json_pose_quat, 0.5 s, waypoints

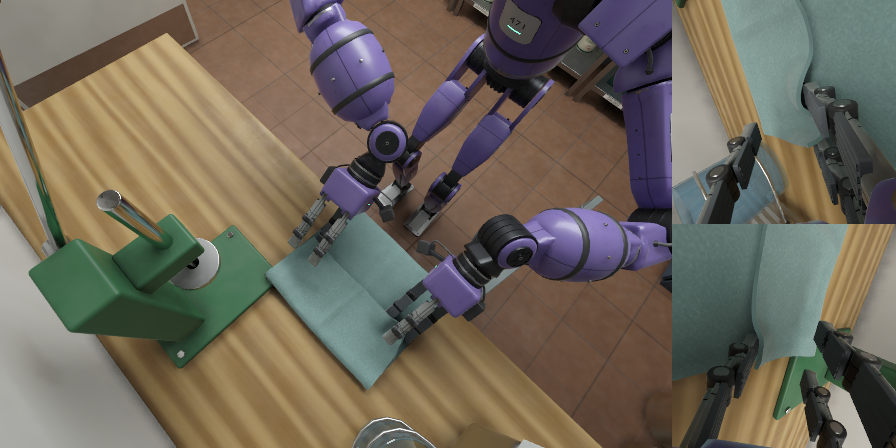R 711 30 949, 77 5 -64, 64 4 77, 50. L 710 260 951, 77 -6 -64, -64 4 -77, 50. Camera 855 180 1605, -29 -21 -93, -71 70 7
{"right": {"position": [0.711, 0.030, 0.949], "rotation": [0.289, 0.619, 0.660, 0.311], "gripper": 0.050}, "left": {"position": [0.710, 0.260, 0.951], "rotation": [0.289, -0.618, 0.662, -0.311], "gripper": 0.050}}

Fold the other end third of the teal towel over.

{"right": {"position": [0.614, 0.035, 0.960], "rotation": [0.289, 0.619, 0.663, 0.308]}, "left": {"position": [0.614, 0.262, 0.961], "rotation": [0.287, -0.618, 0.664, -0.308]}}
